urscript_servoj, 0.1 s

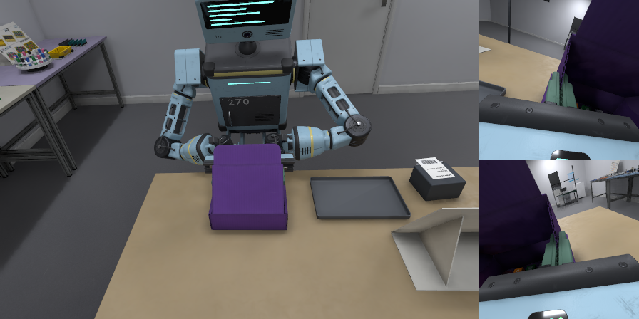R joints 57 25 -58 120 -44 -74 73, 561 -111 121, 100 -7 -1, -7 -100 -6, 2. L joints 89 31 -94 119 -30 -94 98, 562 105 123, 100 6 -1, 6 -100 7, 2. Torso joints 395. Base. Camera 1321 47 782, -80 -8 -60, -5 100 -6
servoj([0.9865, 0.4299, -1.0204, 2.0858, -0.7645, -1.2998, 1.2680]) # right
rq_move(249) # right
servoj([1.5611, 0.5393, -1.6465, 2.0774, -0.5163, -1.6375, 1.7114]) # left
rq_move(250) # left
set_torso([0.395])
set_base([0.000, 0.000, 0.0000])

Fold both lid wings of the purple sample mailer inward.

servoj([0.9461, 0.4462, -1.0448, 2.0487, -0.8969, -1.2402, 1.3669]) # right
rq_move(255) # right
servoj([1.5289, 0.5340, -1.6880, 2.0412, -0.6445, -1.6425, 1.7518]) # left
rq_move(255) # left
